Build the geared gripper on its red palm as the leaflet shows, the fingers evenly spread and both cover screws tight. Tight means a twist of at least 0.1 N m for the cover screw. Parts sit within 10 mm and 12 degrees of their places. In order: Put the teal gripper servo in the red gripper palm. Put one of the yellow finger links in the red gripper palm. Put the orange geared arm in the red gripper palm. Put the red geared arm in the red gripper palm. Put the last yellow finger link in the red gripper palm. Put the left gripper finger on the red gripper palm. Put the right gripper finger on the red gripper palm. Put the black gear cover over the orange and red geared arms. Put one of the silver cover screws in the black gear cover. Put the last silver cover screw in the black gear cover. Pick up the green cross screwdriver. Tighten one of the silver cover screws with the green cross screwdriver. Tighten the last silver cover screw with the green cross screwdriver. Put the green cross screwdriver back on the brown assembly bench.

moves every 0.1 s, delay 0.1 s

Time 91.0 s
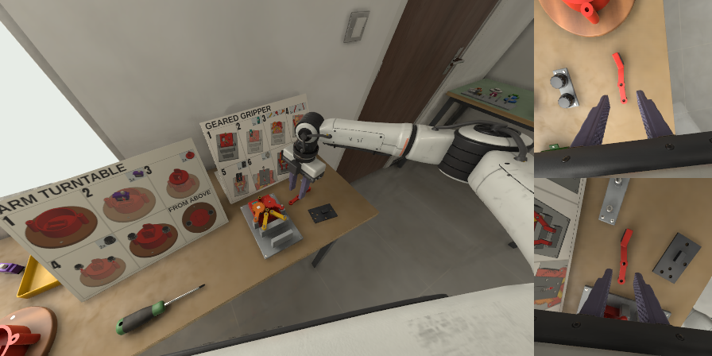C549 R527630348501600500562499421037e588549307 L309625217500600500540500408047e369526186 E490549

R499525499
R500516500
R500507500
hold
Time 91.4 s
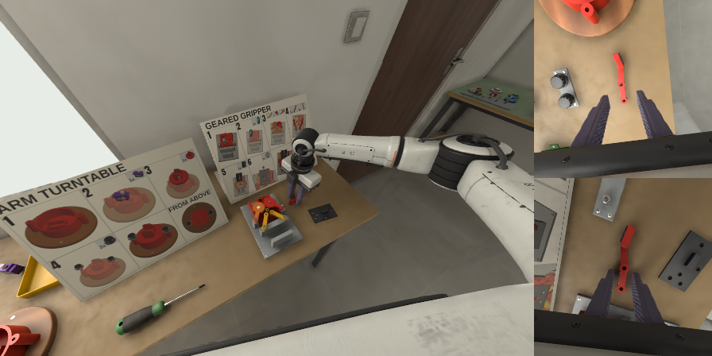C549 R526641347501600500562499421029e586554307 L309625217500600500540500408047e369526186 E490549

R500500500
R500500500500500500471
hold
hold
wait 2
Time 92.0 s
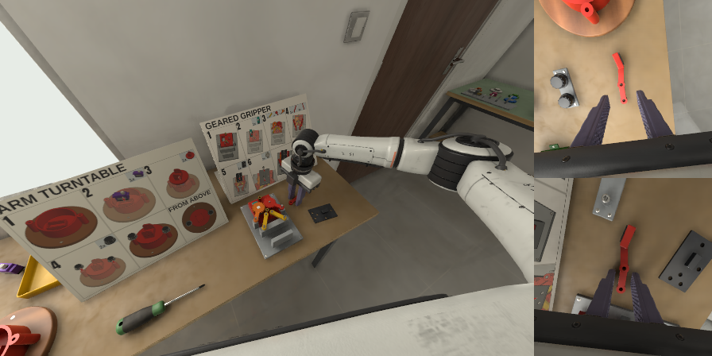C549 R526642347501600500562499421017e586555307 L309625217500600500540500408047e369526186 E490549

hold
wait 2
R500489500
R500476500
R498462499500502500500
